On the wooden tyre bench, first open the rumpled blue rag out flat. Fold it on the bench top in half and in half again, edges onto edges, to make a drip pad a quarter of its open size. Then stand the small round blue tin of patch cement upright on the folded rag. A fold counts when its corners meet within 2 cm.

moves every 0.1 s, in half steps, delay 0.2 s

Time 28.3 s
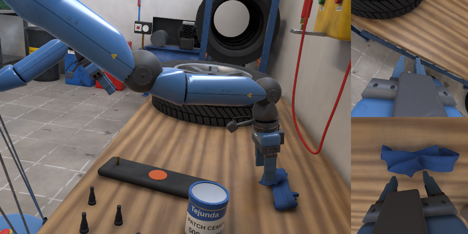C520 R573604432519598501503500400070e483538420 L447584529561579510515500401028e347576495

R500500500500500500500
R500498500500500500497
hold
R498498499500500500497
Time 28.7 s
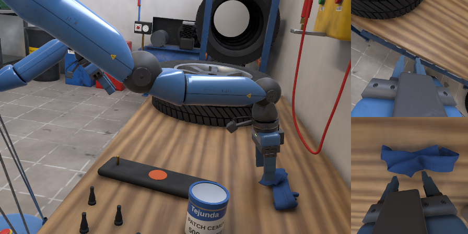C520 R573604432519598501503500400064e483538419 L447584528561579510515500401028e347576495

R498500499
R500500500500500500497
R500500500
R500500500500500500497
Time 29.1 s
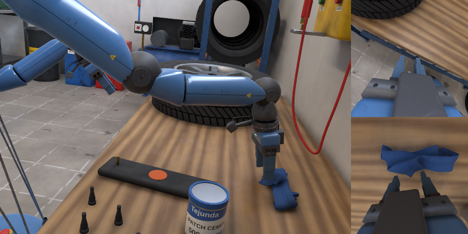C520 R573604432519598501503500400058e483538419 L447584528561579510515500401028e347576495

hold
R500500500500500500476
R501504498
R501508498
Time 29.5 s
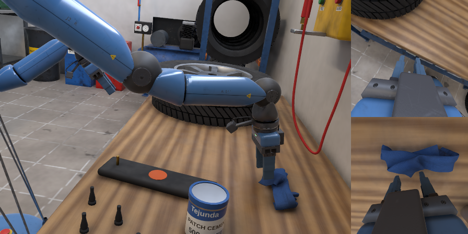C520 R573604432519598501503500400052e483538419 L447584528561579510515500401028e347576495

R503510499
R503510499
R503510499
R502510497
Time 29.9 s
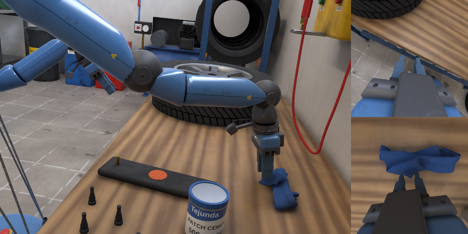C520 R573606432519598501503500400028e484537419 L447584528561579510515500401028e347576495

R501510498498498499500
R503510499
R501510498
R501508498
